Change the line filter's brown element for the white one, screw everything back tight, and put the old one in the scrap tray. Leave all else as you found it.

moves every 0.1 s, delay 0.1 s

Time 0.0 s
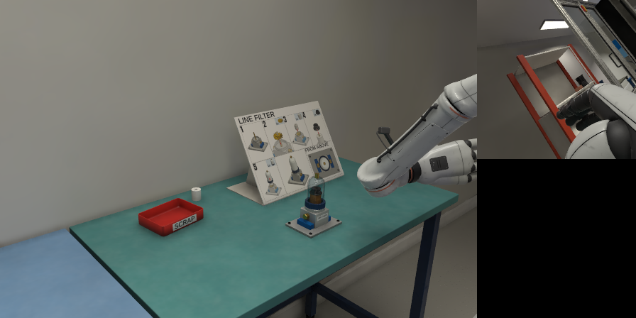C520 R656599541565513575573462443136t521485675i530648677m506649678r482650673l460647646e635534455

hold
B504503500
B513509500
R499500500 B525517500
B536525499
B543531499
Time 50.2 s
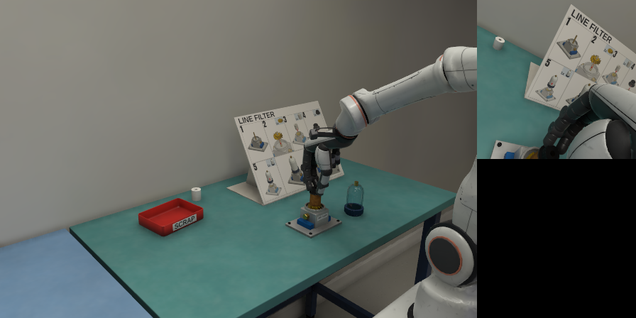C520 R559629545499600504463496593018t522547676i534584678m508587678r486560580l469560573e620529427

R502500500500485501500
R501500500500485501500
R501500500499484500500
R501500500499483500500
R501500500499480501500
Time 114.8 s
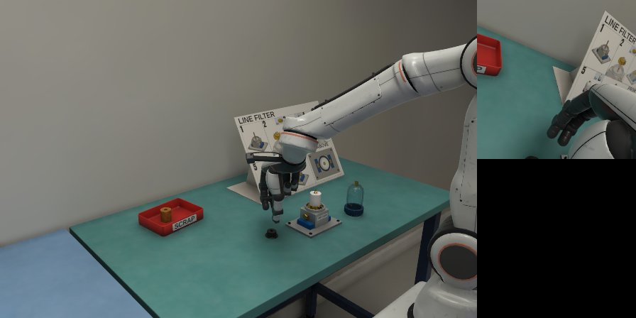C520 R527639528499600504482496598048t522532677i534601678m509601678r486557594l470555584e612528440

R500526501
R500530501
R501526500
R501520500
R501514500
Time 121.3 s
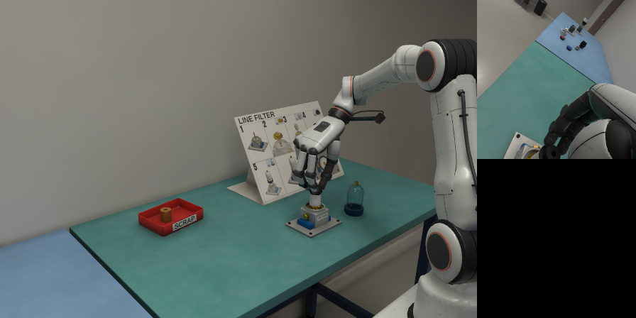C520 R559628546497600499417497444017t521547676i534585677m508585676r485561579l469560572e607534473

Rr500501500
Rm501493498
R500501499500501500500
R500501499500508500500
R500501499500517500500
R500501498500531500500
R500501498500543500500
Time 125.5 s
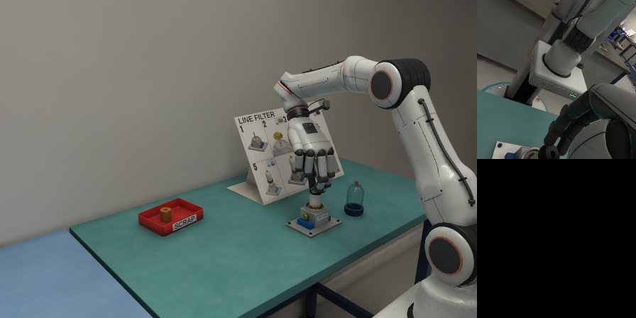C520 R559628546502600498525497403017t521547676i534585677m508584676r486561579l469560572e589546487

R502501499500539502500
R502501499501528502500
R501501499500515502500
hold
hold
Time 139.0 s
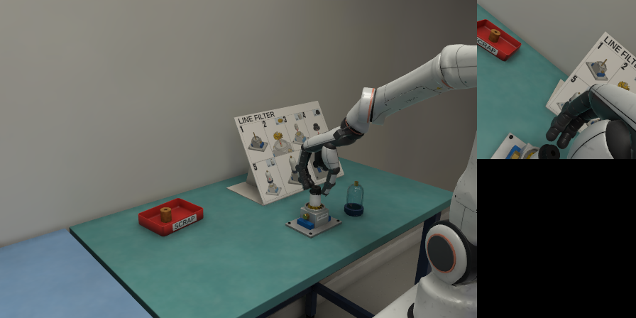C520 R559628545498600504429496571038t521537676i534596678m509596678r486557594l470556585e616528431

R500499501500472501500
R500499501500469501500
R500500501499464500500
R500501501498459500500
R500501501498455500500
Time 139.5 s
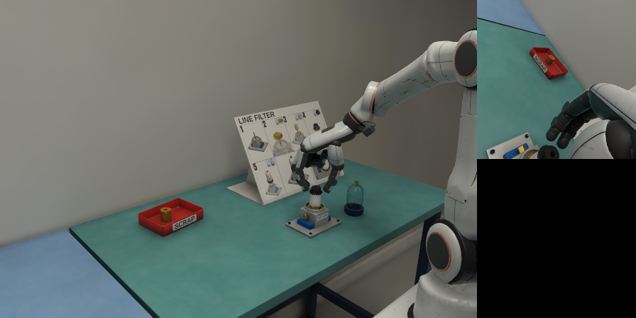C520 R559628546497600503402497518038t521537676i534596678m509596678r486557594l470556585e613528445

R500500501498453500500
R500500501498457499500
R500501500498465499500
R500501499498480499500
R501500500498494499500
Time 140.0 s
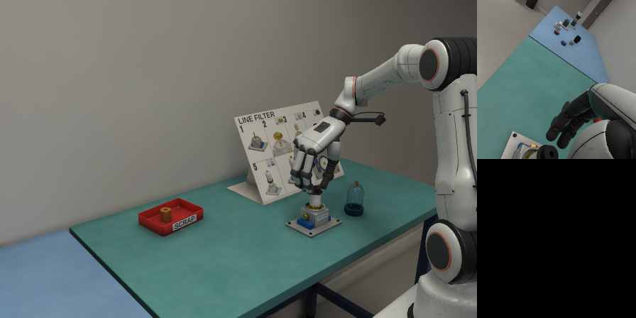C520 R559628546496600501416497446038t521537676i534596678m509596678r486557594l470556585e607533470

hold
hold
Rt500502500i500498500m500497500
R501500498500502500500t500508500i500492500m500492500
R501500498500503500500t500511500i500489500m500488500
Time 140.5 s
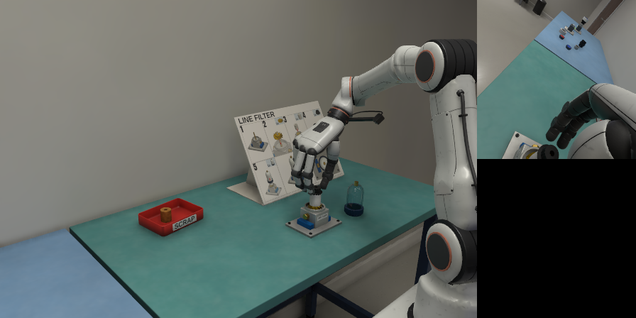C520 R559629546497600499417497445036t521538676i534595678m509595678r486557594l470556585e607535473

R501499499500504500500t500503500i500497500m500498500
R500499499500508500500t501504499i499499499m500498499r499500499l500500499
R500499499500515500500t501505498r499500497l500500497
R501499499500529500500t501508498i500496499m500496499r500500496l501500496
R501499498500542501500t501508498i500496500m500496499r500500496l501501496
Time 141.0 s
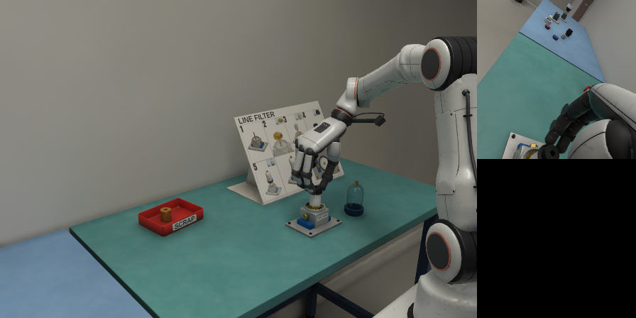C520 R559629546497600499408497462022t521545676i533588677m509588677r486557592l469556583e608533469

R501499497501547501500t501508499r500501496l501501497
R501499497501545500500t502509498i499497499m500496498l500501497
R501499497501542500500t503511498i499496499m499494498r500501497
R500499498502537500500t504512497i499495499m499493498r500501498l500500498
R500499498502532500500t504513497i499494499r500501498
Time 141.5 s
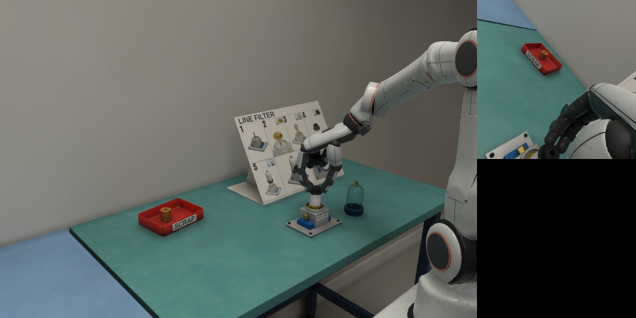C520 R559629546497600500409497541020t520546676i533587678m509588678r486558586l469557578e613528445

R500500498502529500500t504514496i499493498m500492497r500501498l501500498
R500500498502525500500t504515496i499492498m500491497
R500500498501521500500t504516495m500491496r500501498
R500500498500518499500
R499500499500517499500t504518495i498491497m500489496r499501498l500501499
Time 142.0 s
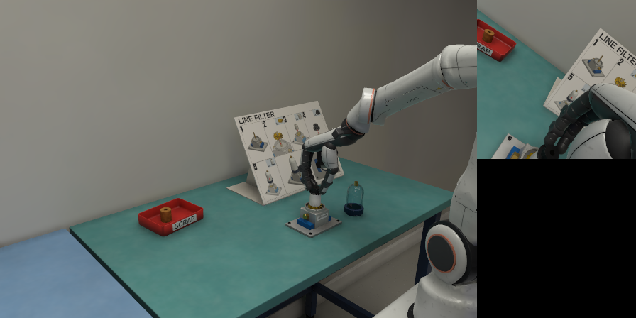C520 R559629546497600503438496579019t521547676i534586678m509587678r486559584l470557576e616528430

R499500499501516499500
R500500498501515500500t504520494i498490496m500489495r499501498l500501498
R499500498500515500500
R499500499499515499500t504522493i498489496m499488494r500501498
R499500499499516499500
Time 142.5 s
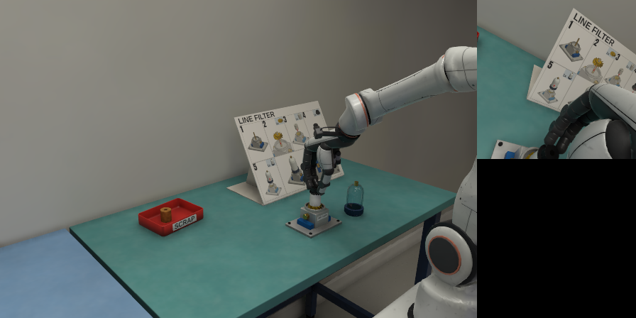C520 R559628545498600504464496593018t520547676i534586678m509587678r485560581l469559574e619529427

R499500499500518500500t505523492i498488496m499486494l500501499
R500500499500521500500
R500500499499524499500
R499500499499530499500
R499500500500536499500r500501499l501500499
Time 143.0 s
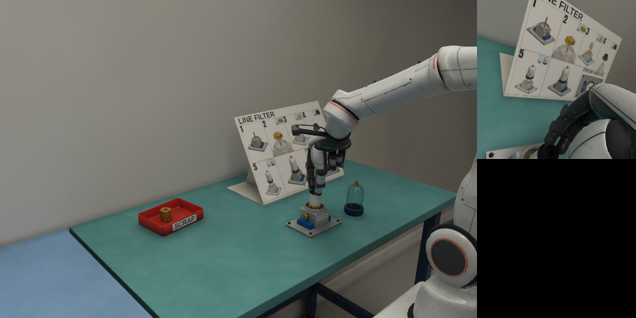C520 R559628545499600504503496600018t522547676i534586678m508587678r486560580l469560573e620528430

R499500500500542499500
R499500500499546499500
R499500501498549499500
R499500501498552499500
R499500501498553500500
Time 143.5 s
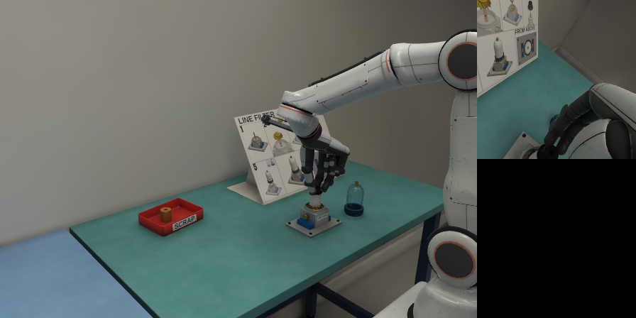C520 R559628545502600504576496565018t522547676i534586677m508586678r486561580l469560572e607528446

R500500502499554500500
R500500502499556500500
R500500502498556500500
R501500502498556501500
R501500501499556501500
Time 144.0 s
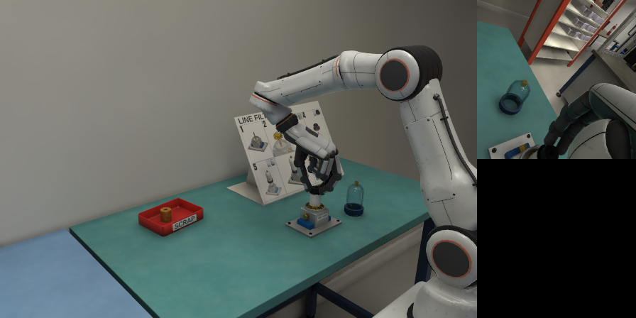C520 R558629545504600500595497469018t521546676i534585677m508586678r486561580l469560572e587538471

R502500501499556501500
R502500501499555501500
R502499501500553501500
R502499501500549501500
R503499500500542502500
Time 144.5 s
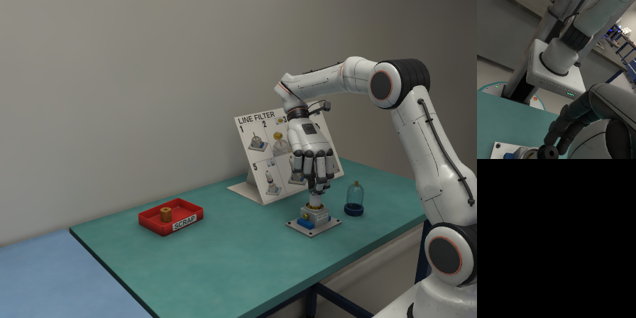C520 R558629546502600497522497403018t521546676i534585677m508586678r486561580l469560572e589546487

R503499500500537502500
R502499499500528501500
R502499499501513501500
R502499499501503501500
hold
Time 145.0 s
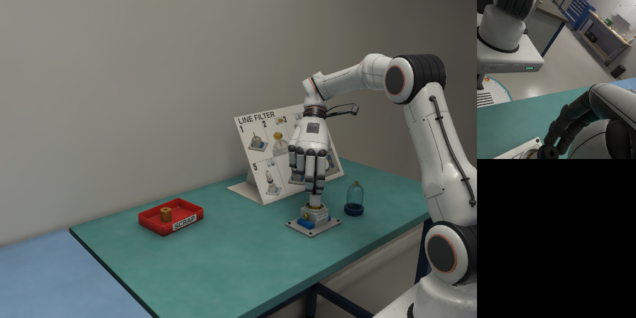C520 R558629546500600497475497403018t521546676i534585677m508586678r486561580l469560572e597543487

hold
R501499499501498500500t502512497i499494498m500494497
R501499499501496500500t500499500i500499500m500499500
R501499499500495500500i500501500m500501500
R501500499500493500500t500498500i500502500m500502500
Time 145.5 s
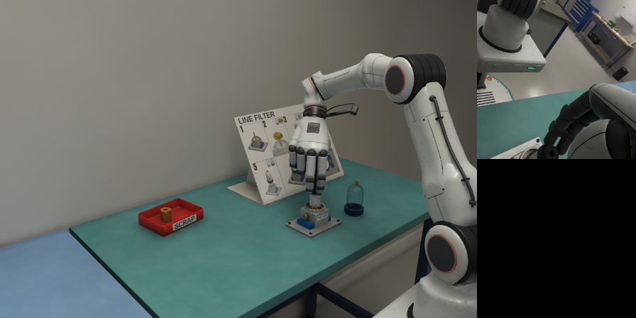C520 R558629546499600497479497402020t521545676i534586678m508586678r486561580l469560572e597543486

R501500499500481500500t500499500i500502500m500503500
R501499498500468499500t500498500i500503500m500504500
R499499498501460499500t500492500i500507500m500509500r500497504l501498504
R499500498501454499500t501492500i500507500r500496505l500498504
R500500499500449499500t501495500m501505500r500497509l501497508
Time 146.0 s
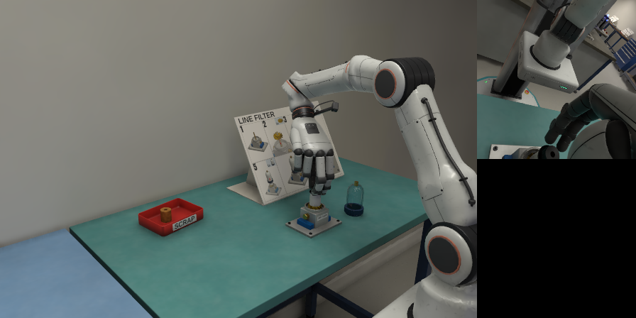C520 R559629546499600498529498404032t520539676i534592678m508594678r486559582l469558574e591545487

R500500498500445498500r500500506l500499505
R500500498501443498500t500501500i500501500r500500504l500500505
R500499498501442498500r500500503l500500502
R501498499501442498500r500500503l501500502
R501498499501443499500r500500503l501500502
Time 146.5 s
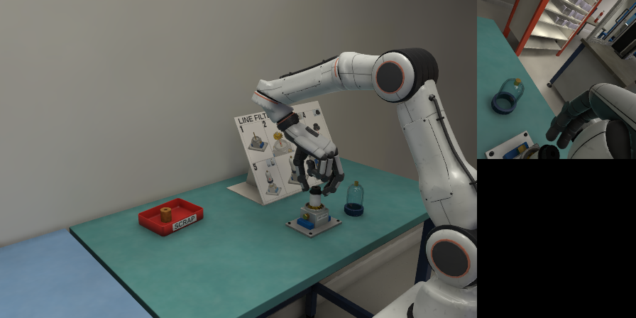C520 R559629545502600499597498477038t521537676i534596678m509596678r486557590l469557582e587539474

R501498498501444500500r500500503l501500502
R501498498501444500500l500499502
R501498498502448500500
R501499499502449500500l500499501
R501499499502450501500
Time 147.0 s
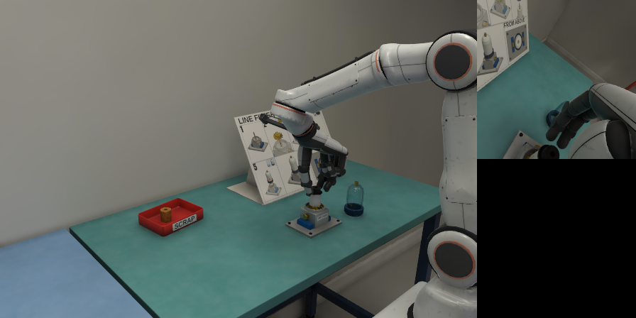C520 R559629545503600502570497571038t521537676i534596678m509596678r486557594l469556584e603529450

R502499499501451501500l501500500
R502498499501456501500
R501498499501464502500
R501498499501470502500
R501498500502475502500
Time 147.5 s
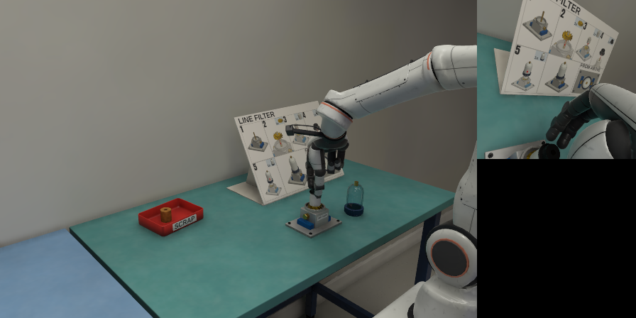C520 R559629545501600502497498600038t521537676i534596678m509596678r486557594l470555585e619528432

R501498501501479502500
R501499501501482501500
R501499501501483501500
R501499500500484501500
R501499500500485501500
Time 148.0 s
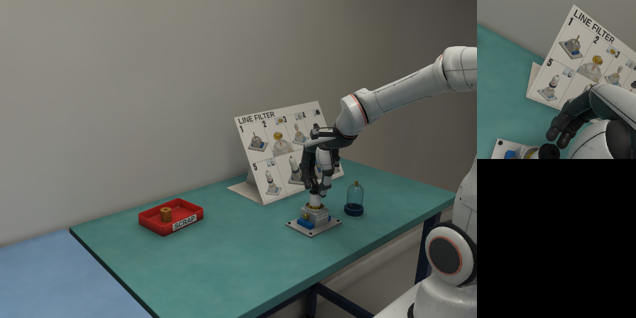C520 R559629545500600504461497592038t521537676i534596678m509596678r486557594l470555585e619529428

R500499501500485501500
R500499501500485501500
R500499501500483501500
R501500500500482501500
R501500500500479501500
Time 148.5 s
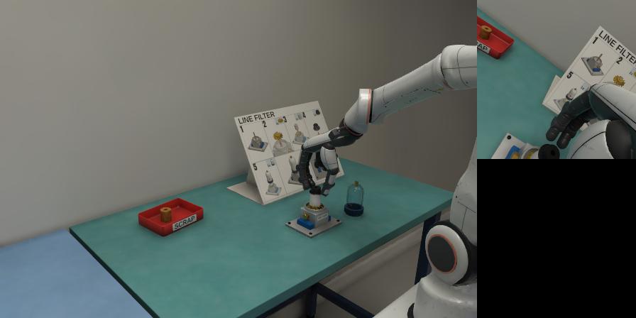C520 R559629545499600503435497576038t521537676i534596678m509596678r486557594l470555585e617528430

R500499501499476501500
R500499501499472501500
R500499501499469501500
R500500501499464501500
R500500501499459500500
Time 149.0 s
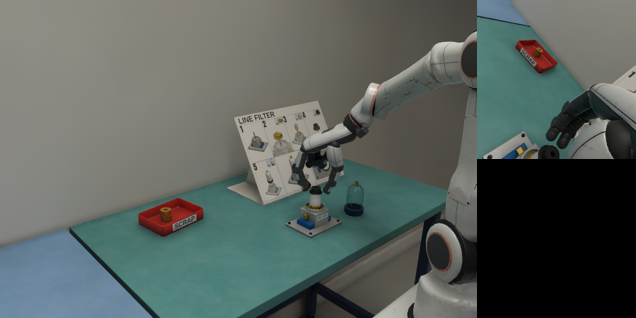C520 R559629545497600503406497534038t521537676i534596678m509596678r486557594l470555585e613528441

R500501501499455500500
R500501501498452500500
R501501501498457500500
R501500500498465499500
R500500499498479499500
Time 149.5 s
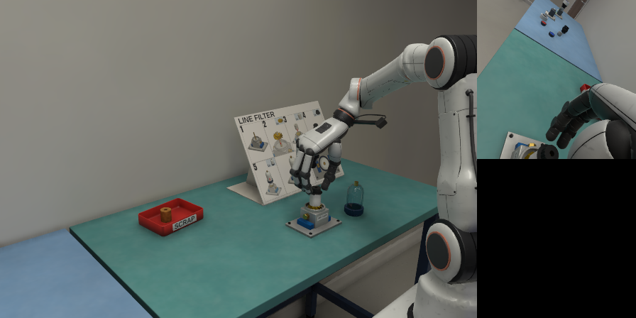C520 R559629546496600501411497455038t521537676i534596678m509596678r486557594l470555585e609532467

hold
hold
hold
R501499499499501499500t500502500i500498500m500497499
R501499499499502499500t500508500i500493500m500491499
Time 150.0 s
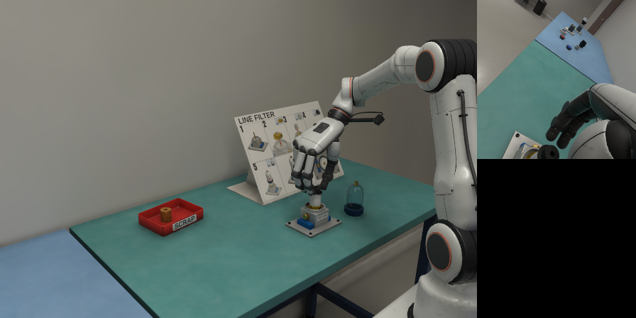C520 R559629546497600499417497444038t521537676i534596678m509596678r486557594l470555585e607535473

R501499499500503500500t500511500i500489500m500488500
R501499499500504500500t500503500i500496500m500498500
R500499499500508500500t501504498i499499499m500500499r500500499l500500499
R500500499500515500500t502513496i499497498m499496497r500500496l500500496
R501499499500529500500t502521493i498492497m499491496l501500496
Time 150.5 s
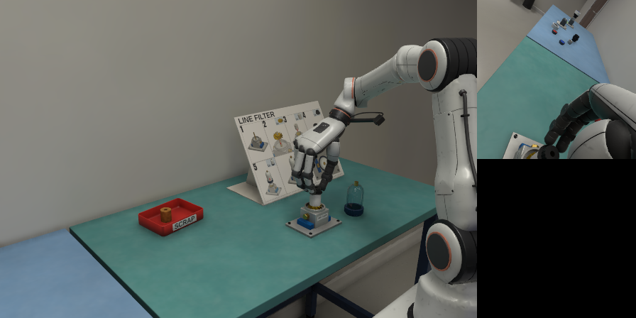C520 R559629546497600498411497454023t521544676i533588677m509589677r486557593l470556584e607534471

R501499498501542500500t502521494i499492498m499491497r500500496l501501496
R501498497501547501500r500500496l501501496
R501498497502546501500t503520494i499492498m500490497r500500496
R500499498502542500500t504521494i498491498m500489496r500501496l500501497
R500499498502538500500r500501496l500501497
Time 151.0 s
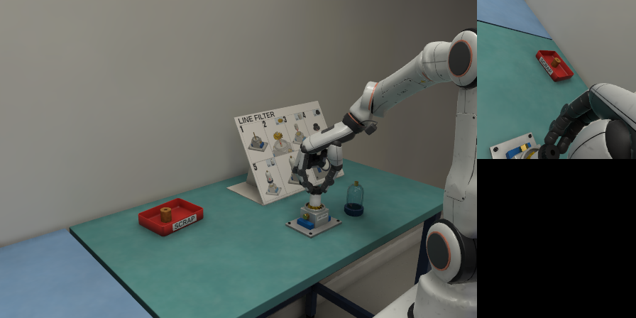C520 R559629546497600500404497528019t520547675i534586677m508588677r486557586l470557578e612528450

R500499498501532500500r499501496l500501497
R500499498501528500500
R499499498501524499500t505521493r499501497l500501497
R499500499501521499500
R500500499501519500500
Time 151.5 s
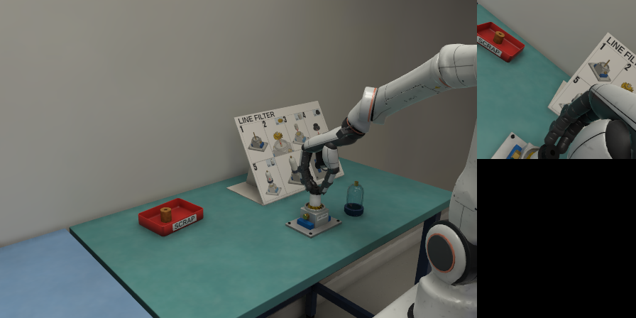C520 R559629546498600502433497574018t520548676i533586677m508588678r486558581l469558573e616528432

R500500499501517500500r500502499l500501499
R499500499500516499500
R499500499500515499500
R499500499500515499500
R499500499500515499500
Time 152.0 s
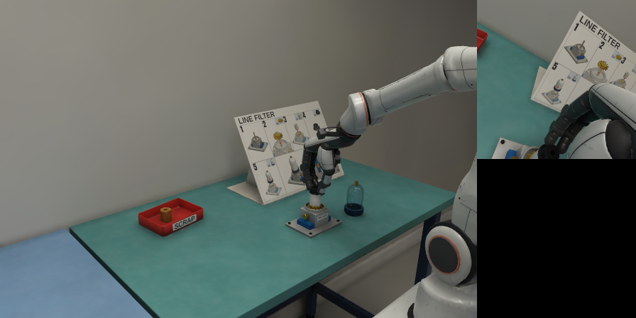C520 R559629545498600503459496591018t520548676i533587678m508588678r486560580l469560572e619528428

R500500500500516499500
R500500500500518500500
R499500500500521500500
R499500500499524499500
R499500500499530499500
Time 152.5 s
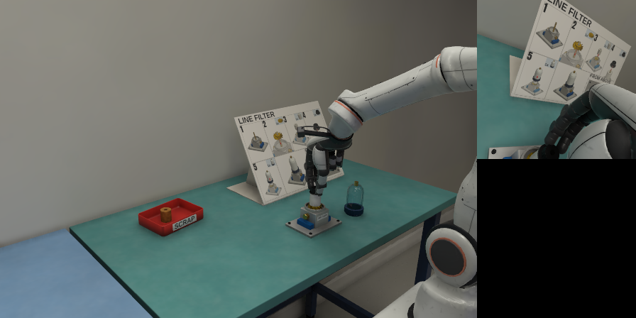C520 R559629545499600504492496600018t521548676i533587678m508588678r486560580l469560572e620528429

R499500500500536499500
R499500500500541499500
R500500501499546499500
R500500501498549499500
R500500501498552499500
